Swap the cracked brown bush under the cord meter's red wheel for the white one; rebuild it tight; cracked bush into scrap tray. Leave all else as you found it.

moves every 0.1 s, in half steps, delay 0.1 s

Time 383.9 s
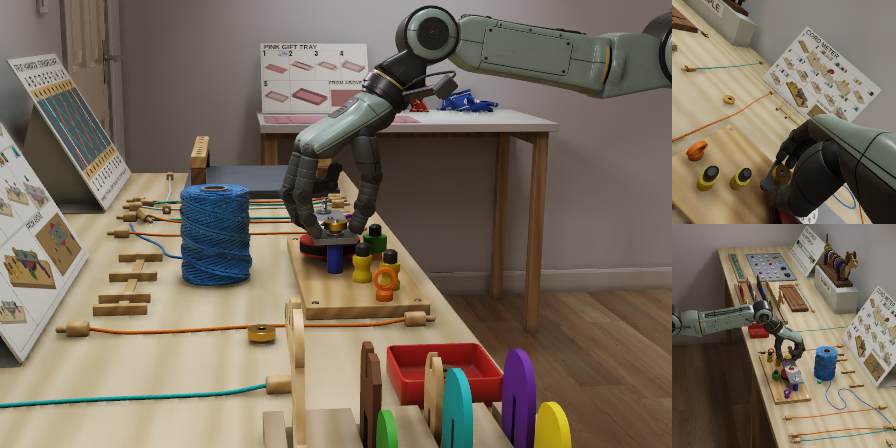C512 R497560523499600500403499474036t519528648i531584650m509583650r487548579e611506543

Rt500503500i500498500m499499500
Rt502519495i499489498m499495497r500500498
R500502500t504534488i498481495m499489494r500500496
Rm499488494
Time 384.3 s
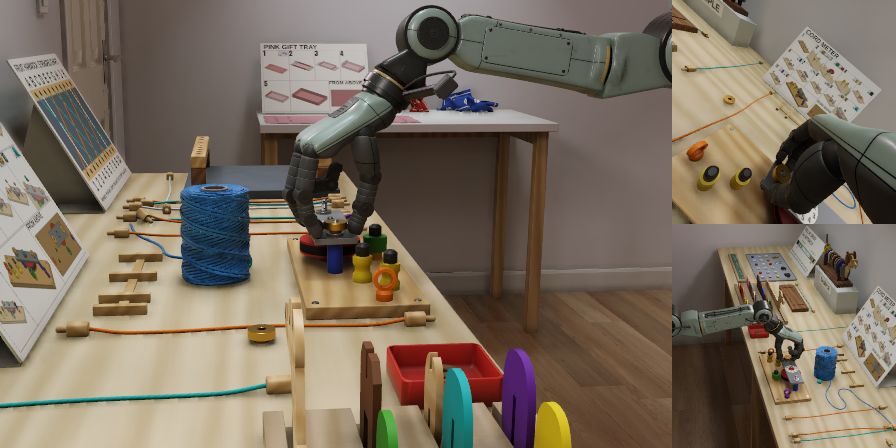C512 R497560523499600500403499474032t519530649i531584650m508577650r487548579e611506543

R496500499500498500500t504533488r500500496
R496500499t504534487m500488495r500500497
Ri498489496r500500497
R496500499501500502500t504535486i498488496m500488495r500501497
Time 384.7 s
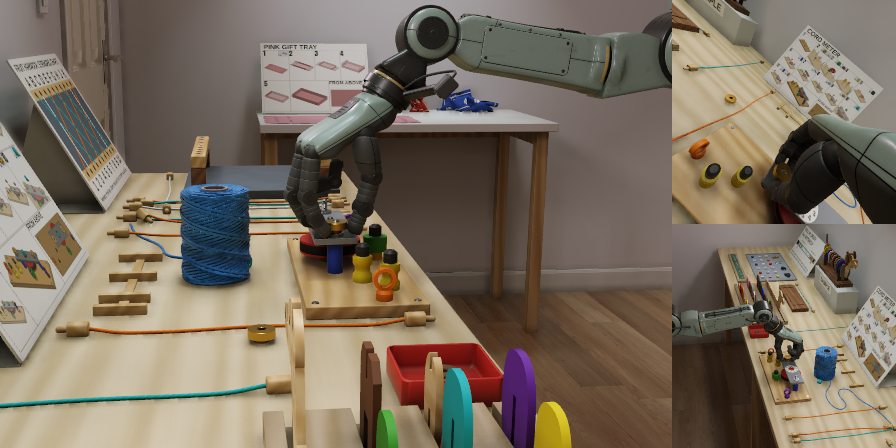C512 R497560523500600500403500474023t520533648i530576648m507575648r487548574e611506543

Rt504540484i498483495m499483494r500501497
Rt504541483m499482493r500501497
R496500499501500502500t504543482i498481494m500482493
R498500499501506502500t504544481r500501498
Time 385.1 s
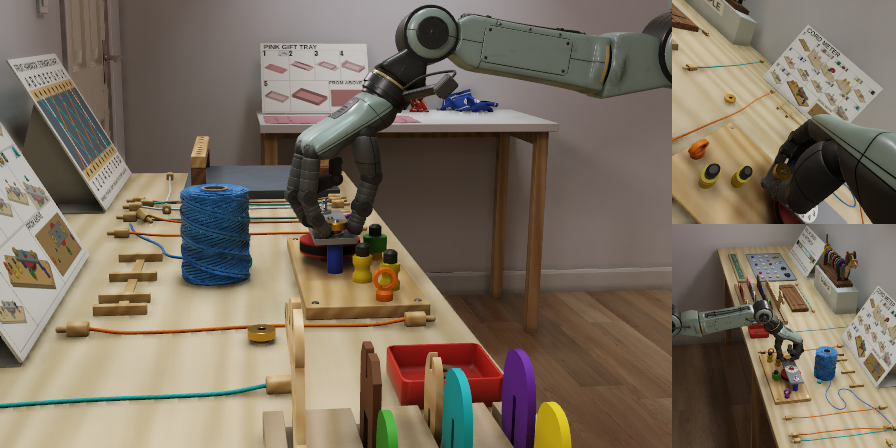C512 R497560523500600500403500474022t520533648i531575649m507573648r487549570e610506543

R498502499501512502500
R498500499501518502500
R498500499501524502500t506544481r500502499
R498500499501532502500
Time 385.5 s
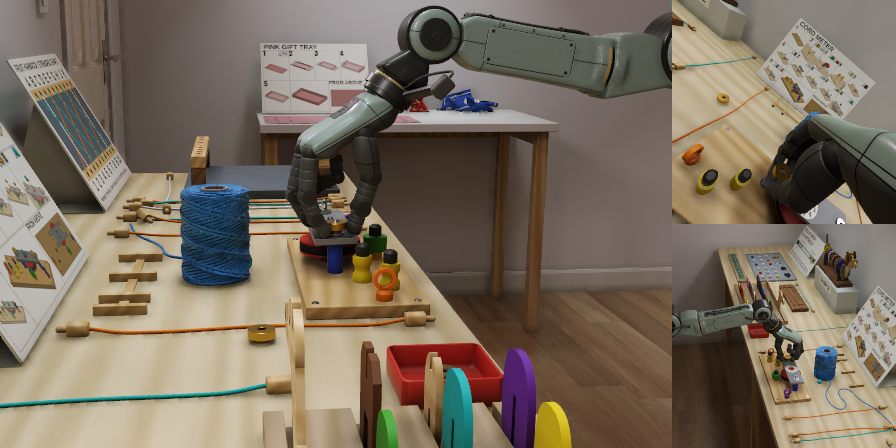C512 R497560524500600501401500484021t518534648i532574649m508573648r487550568e611506542

R498500499501536502500
R499500496500538500500
R499502498500540500500t510540483m499482492
R498502499501542502500
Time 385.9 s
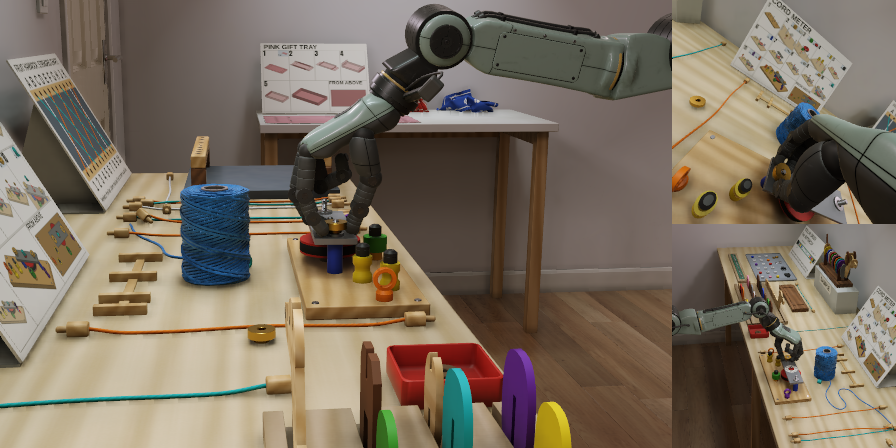C512 R497560523500600500401500510017t515537648i532573649m508573648r487552567e612507541

R498502499500542500500t512540482i496483493
R498500499500540500500
R498500499502538499500
R498500499502534499500t512540482i496482493m499482491
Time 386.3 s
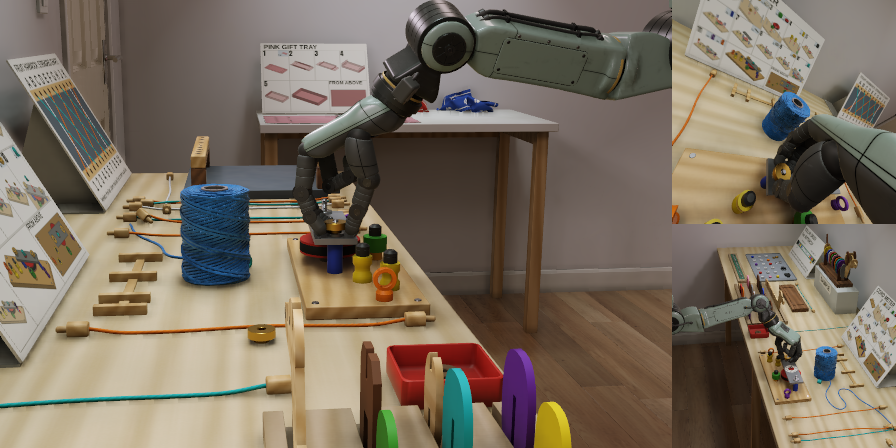C512 R497560523500600500409500541017t516537648i532573649m508573649r487552567e609506539

R498500499500530500500
R498500499500526500500
R495500497500520500500
R495500497500516500500
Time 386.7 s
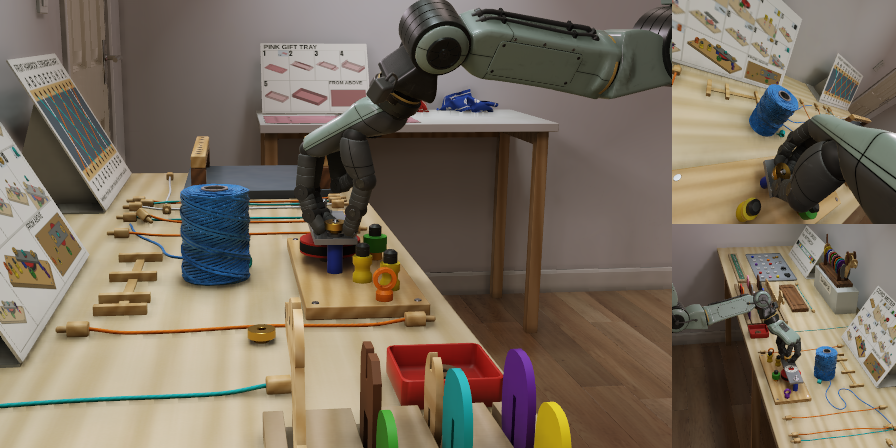C512 R497560524500600500419500559017t518537648i532574649m507573648r487552567e605505536

R498500499500514500500
R498500499500512500500
R495500497500510500500
hold
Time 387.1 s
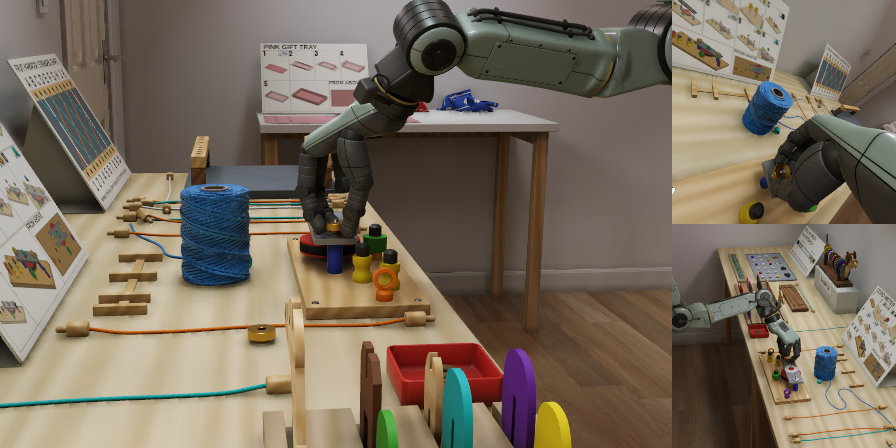C512 R498560524500600500427500569017t520537648i532574649m507572648r487552567e603504535

hold
R497500497500506500500
R497500497500512500500
R495500497500518500500
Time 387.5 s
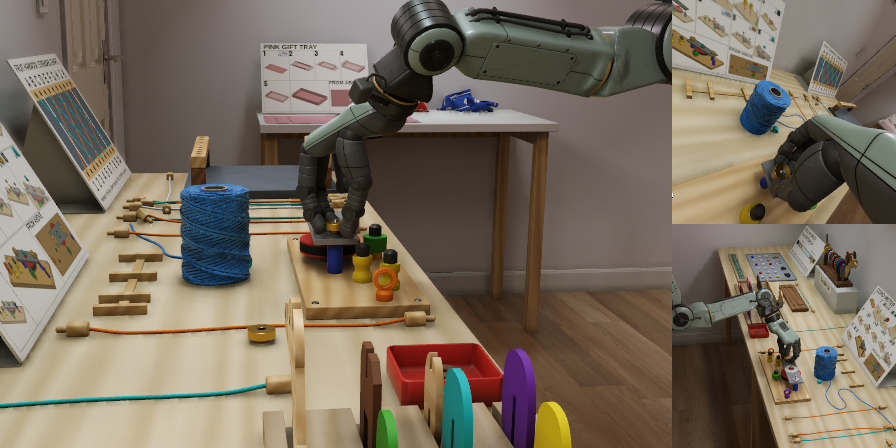C512 R498560524500600500430500572017t520537648i531574649m507572648r487552567e602504534

R495500497500522500500
R497500497500530500500
R498500499500538500500t510540482i496481492
R496500499500540500500
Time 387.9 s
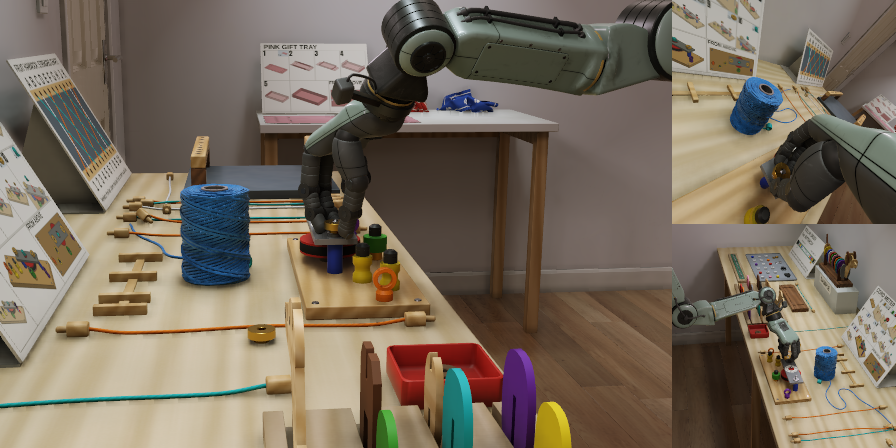C512 R498560523500600500441500581017t520537648i531574649m507572648r487552567e598503532

R496500499500540500500
R495500497499542498500
R495500497499542498500t505540482
R496500499502540499500
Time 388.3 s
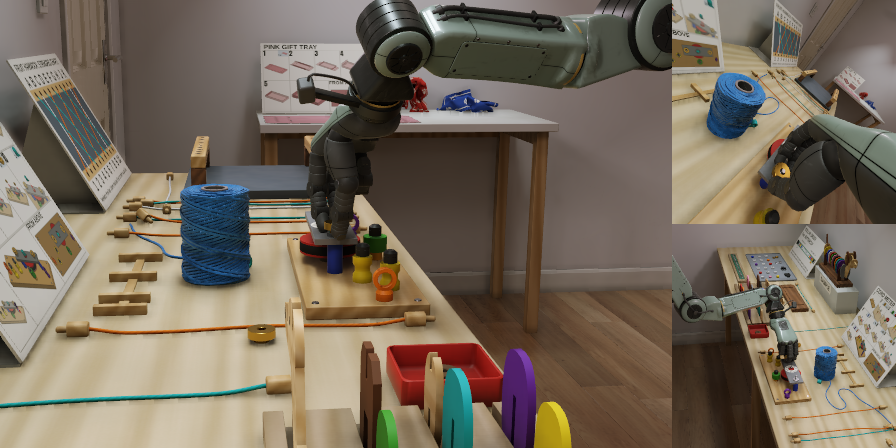C512 R498560523500600500472500596017t524537648i531574649m507571648r487552567e590499528

R496500499502540499500
R496500499499536498500t503539482
R496500499498530499500
R496502501500526500500
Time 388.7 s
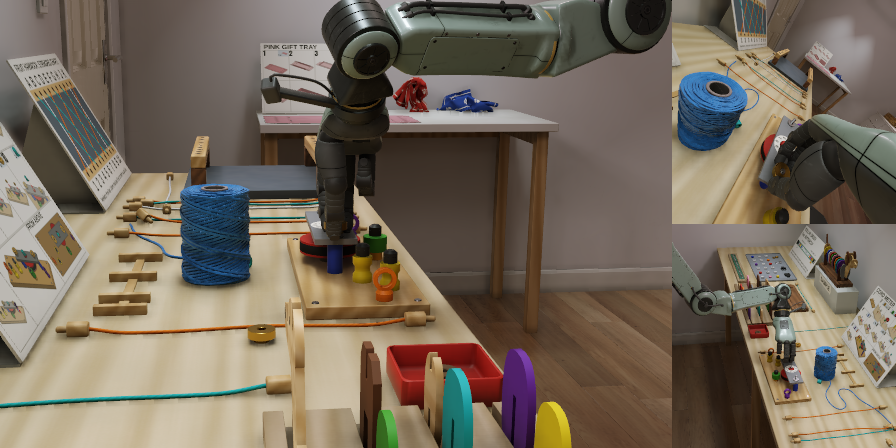C512 R498560523500600501501499600017t524537648i531574649m507571648r487552567e581494524

R496502501500522500500
R498500501500518500500
R496500501499516498500
R496500501499514498500
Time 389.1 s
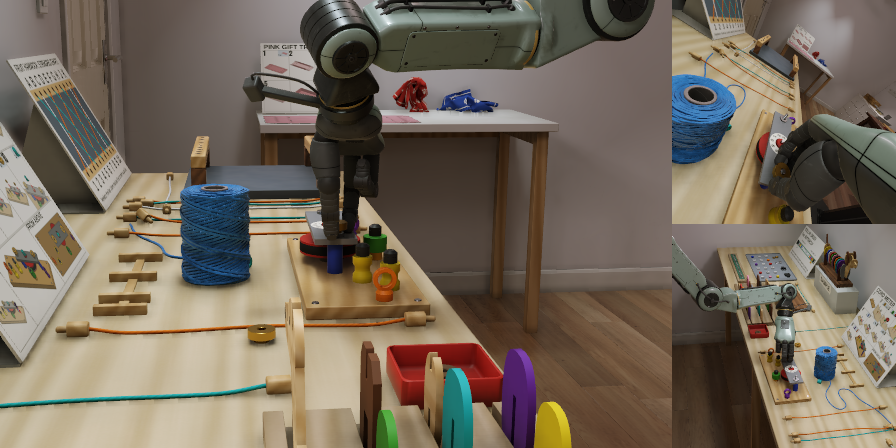C512 R498560523500600501518499598017t523537648i531574649m507571648r487552567e576490523

R496500501500510500500
R496500501500506500500t503539483
hold
hold
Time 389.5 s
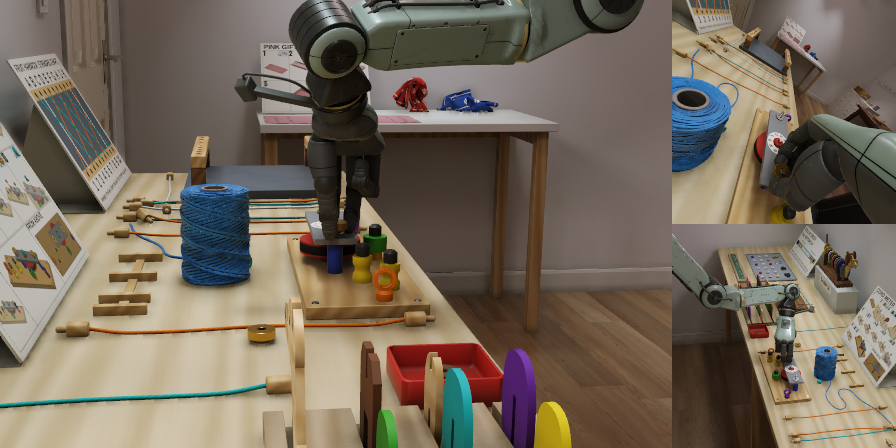C512 R498560523501600501525499597017t523537648i531574649m507571648r487552567e573488522

R496500501498506501500
R496500501498510501500
R498500501500516500500
R498500501500522500500
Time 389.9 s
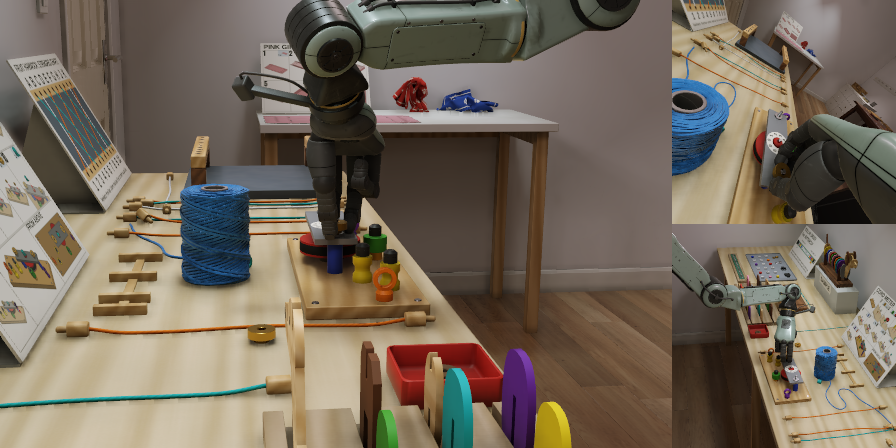C512 R498560523501600500529500596017t522537648i531574649m507572648r487552567e572487522

R496500501500528500500
R496500501500534500500
R497500503500532500500
R499500502500528500500
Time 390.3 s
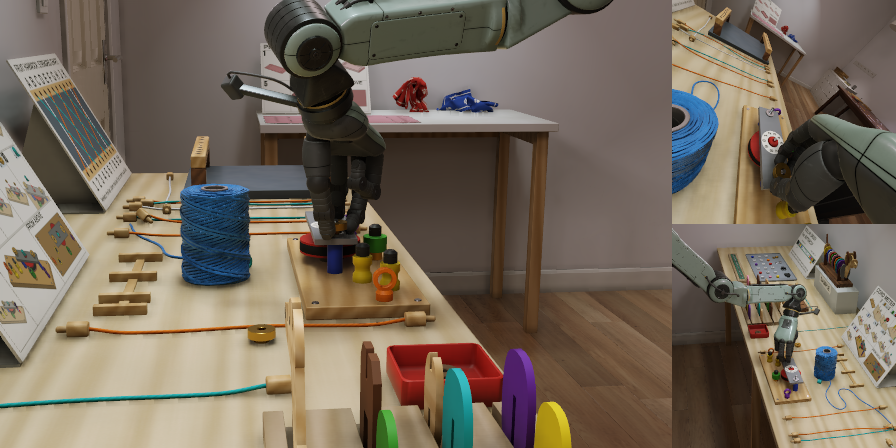C512 R497560523501600501548499588017t520537648i531574649m507572648r487552567e565482521

R499500502500524500500
R499500502500520500500
R500500500500518500500
R500500500500516500500
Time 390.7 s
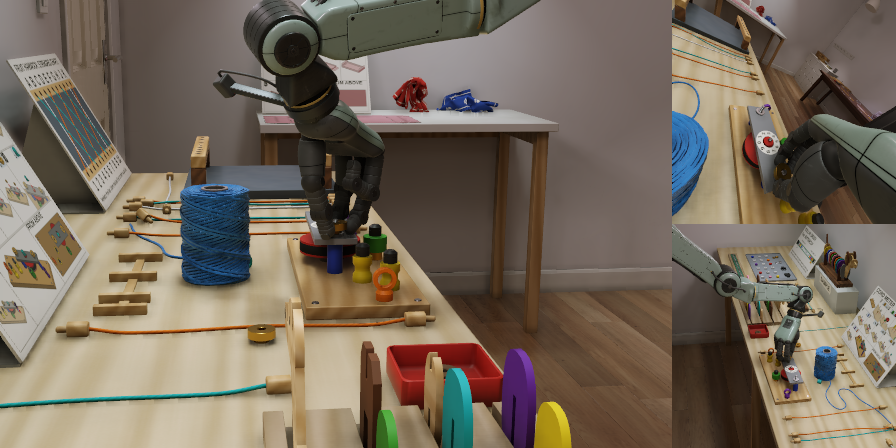C512 R497560523501600500563499578017t516537648i531573648m507574648r487552567e559477521

R500500500500512500500t512539483i496482493m500480490
R502500499500510500500
R502500499500508500500t514539483i496482493
hold
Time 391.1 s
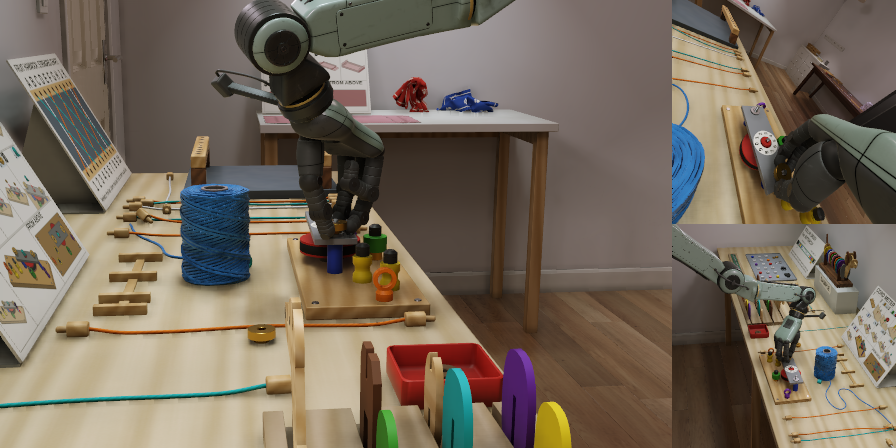C512 R497560523501600500569499572018t514537648i531573648m509574648r487552567e556474521

Rt515539483
hold
Rt513530489i497486495m498484493
Rt504511498i499495499m499494498
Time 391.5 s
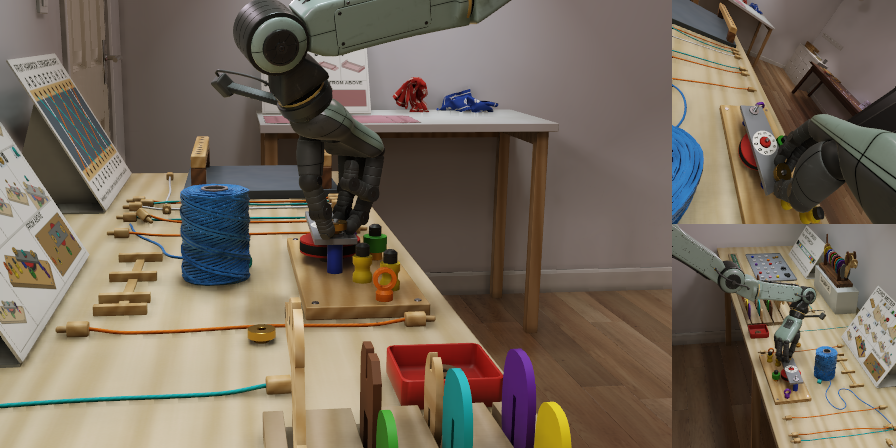C512 R497560523501600500570499572018t514537648i531573648m509574648r487552567e556473522

Rt500499500i500501500m501500500
Rm501501500
hold
Rt500500499i499501500m500501500
Rt500498500i500503500m500503500
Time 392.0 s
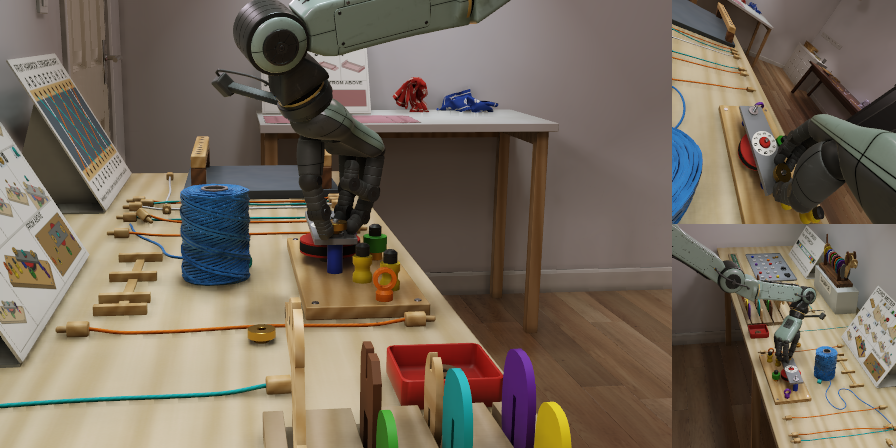C512 R497560523501600500570499571022t514535648i532575649m509576649r487552567e555473521

Rt501492500i499508500m500507500r500498503
Rt503492501i499511501m499510501r500497507
R500500500t504495501i499512501m499509501r500497508
R500500500500498500500t503500501i499510501m499507501r500498508
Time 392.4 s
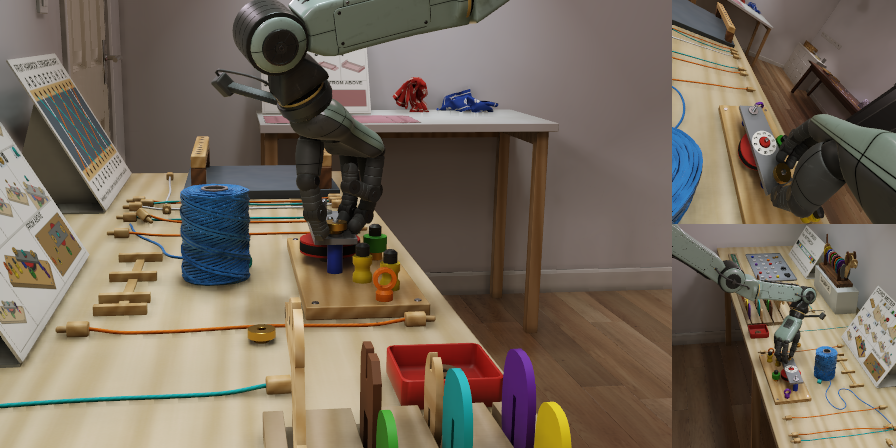C512 R497560523501600500571499571037t516528648i531584649m509584649r487550572e555473521

R500500500500486500500t502501500r500499505
R501500502500472500500m499500500r500500504
R501502502500458500500i500499501m500497500
R502502499500444500500i501496500m500496500
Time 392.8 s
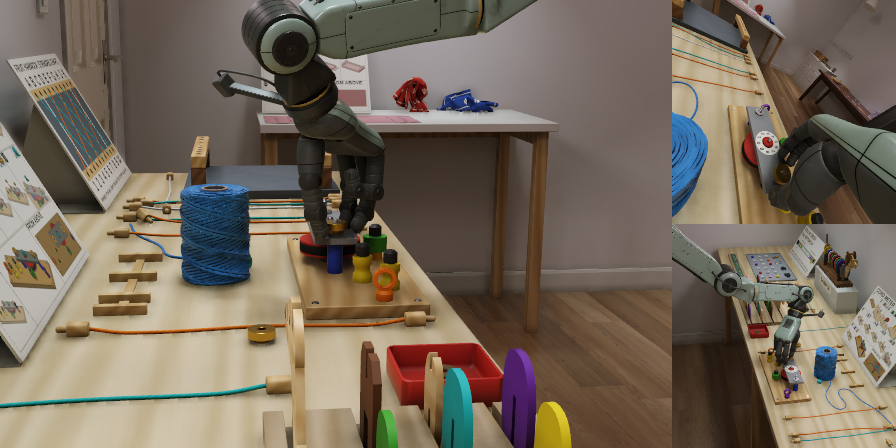C512 R497560523501600500559499581043t519528649i530591650m508588650r487548579e559477521

R501502498499432502500t501500500i501495500m500496500
R499502498499426502500i501495500m500498500
R500502500500424500500
R500502500500420500500i500498500
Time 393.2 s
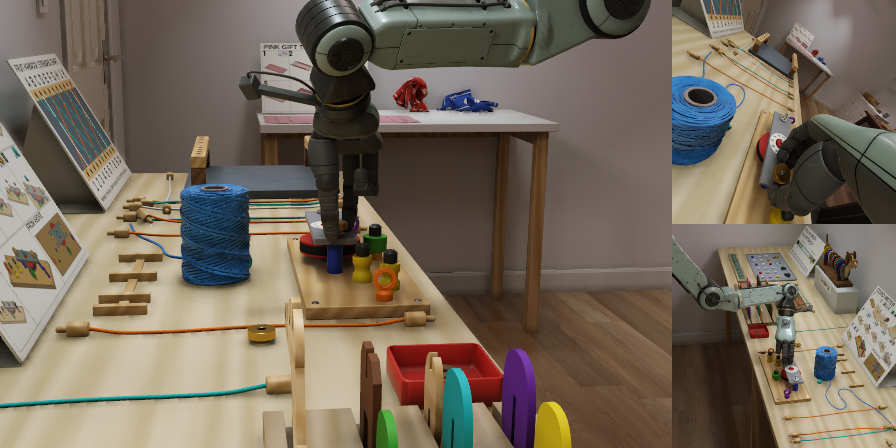C512 R497560523501600500511500599038t519528648i531586650m508584650r487549580e575490523

R500502500501418502500
R500502500501418502500
R500502500499420502500
R501502502499422502500
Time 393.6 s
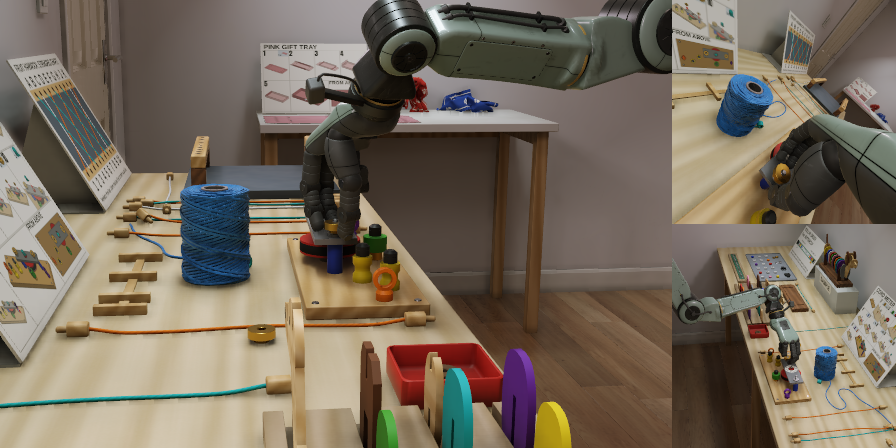C512 R497560523501600501451500587037t520528648i531585650m508584650r487549580e593500529

R500502500499428502500
R500502500499432502500i500501500
R500502500500436500500
R500502500500440500500
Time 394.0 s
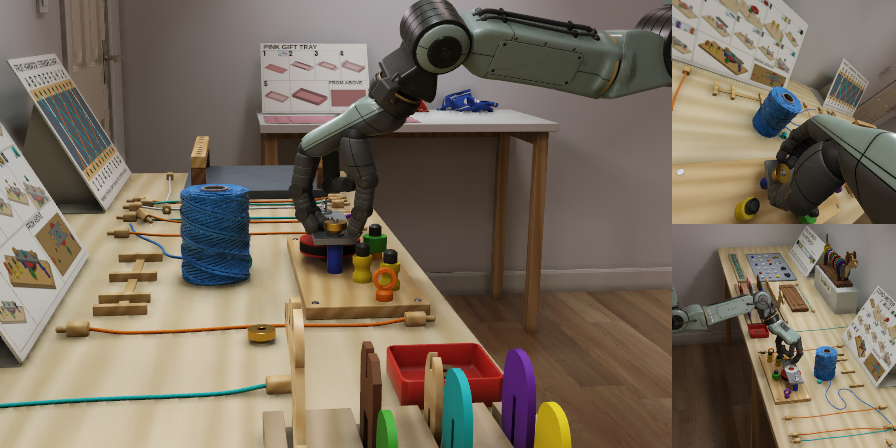C512 R497560523500600501413500548037t520528648i531585650m508584650r487549580e607505537

R500502500499444502500
R500500500499446502500i500499500
R498500501498446501500i500498500
R498502501498446501500
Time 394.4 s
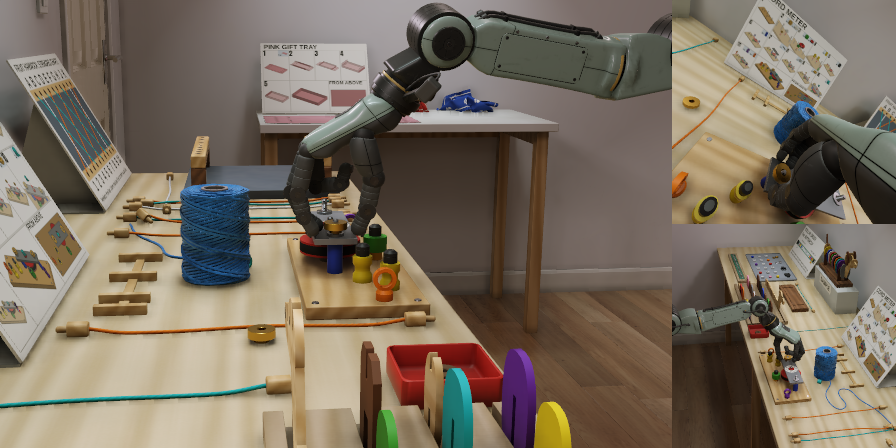C512 R497560523500600501400500507037t520528648i531585650m508583649r487549580e612507541

R498502501498448501500
R498500501498458501500
R500500500498468499500
R500500500499480498500m501501501
